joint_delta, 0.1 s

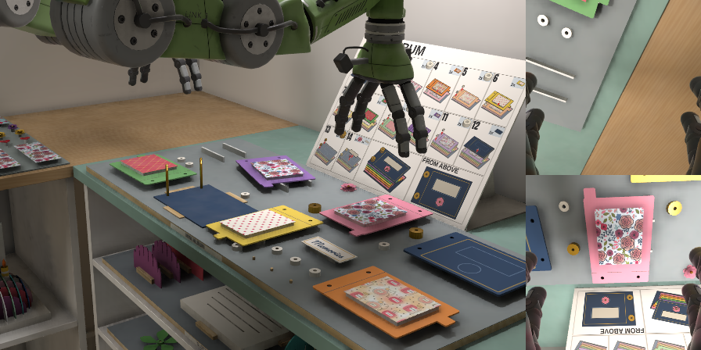R joints -9 13 57 37 129 136 48, 591 -115 963, 0 0 -100, 0 100 0, 126, tips 18 -74 147, 18 74 147, -18 74 147, -18 -74 147. L joints 31 9 51 53 61 -149 -38, 504 448 962, 0 0 -100, -38 92 0, 126, tips 18 74 147, 18 -74 147, -18 -74 147, -18 74 147. Torso joints 763. Base. Camera -194 -939 1277, 54 78 -32, 83 -56 1

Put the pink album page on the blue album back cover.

R503494505503500502496500r500500500 L498493508503503495505500 B508503515
